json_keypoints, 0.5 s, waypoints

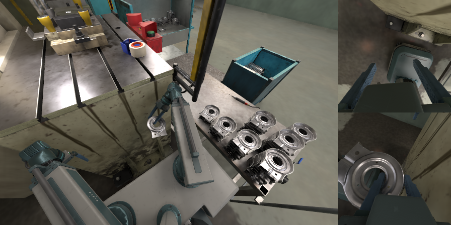R 403 -170 939, -6 74 -67, 97 19 13, 40. L 411 307 861, -9 -4 -100, 35 -94 0, 80. Camera 22 -41 1550, 49 -33 -81, -56 -83 0
{"right": {"points": [410.4, -259.3, 1018.7, 374.1, -176.0, 934.7, 432.8, -164.3, 942.7]}, "left": {"points": [422.1, 311.5, 979.9, 428.8, 260.1, 860.7, 393.7, 353.7, 860.3]}}

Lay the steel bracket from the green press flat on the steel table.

{"right": {"points": [410.3, -261.2, 952.9, 378.4, -175.2, 871.5, 427.7, -165.5, 878.1]}, "left": {"points": [422.7, 312.4, 912.4, 428.8, 260.6, 793.3, 393.7, 354.2, 792.8]}}
